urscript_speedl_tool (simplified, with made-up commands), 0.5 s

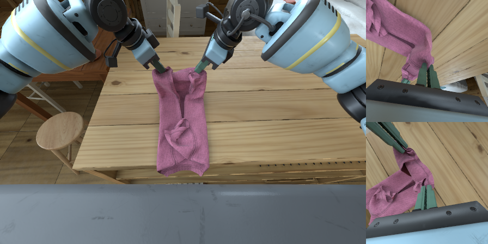R 54 298 400, -42 88 23, 32 -9 94, 3. L -75 297 399, 39 88 26, -44 -6 89, 4. Base. Head 0 58. Camera 1266, 0 85 53, 100 0 0

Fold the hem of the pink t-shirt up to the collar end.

right: speedl(in_tool([0.000, -0.003, 0.000, 0.00, 0.01, -0.01]), a=5)
right: rq_move(254)
left: speedl(in_tool([0.001, -0.001, 0.000, 0.01, 0.00, 0.01]), a=5)
left: rq_move(252)
set_base([0.000, 0.000, 0.000])
set_head([0.00, 0.00])
